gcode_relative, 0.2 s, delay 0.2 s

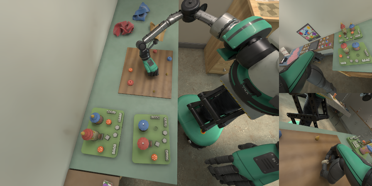R 406 -385 15, 0 0 -100, -27 96 0, 4, tips 18 32 106, 18 59 108, 6 44 72, -10 40 65, -21 39 58. L 438 152 361, 0 0 -100, -100 0 0, 96, tips 15 12 123, 21 -106 124, 4 -106 125, -13 -107 122, -28 -104 102. Base. Camera 655 30 797, -12 -37 -92, -92 39 -3

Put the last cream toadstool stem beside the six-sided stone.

T1 G91 G1 X0.2 Y1.3 Z8.7 A0.0 B0.0 C0.0 S0.9
T1 M100 (thumb) -1.0 -4.3 1.6
T1 M100 (index) 0.2 2.1 1.1
T1 M100 (middle) 0.0 0.0 -1.0
T1 M100 (ring) 0.1 -0.1 -1.7
T1 M100 (little) 0.5 0.0 -1.8
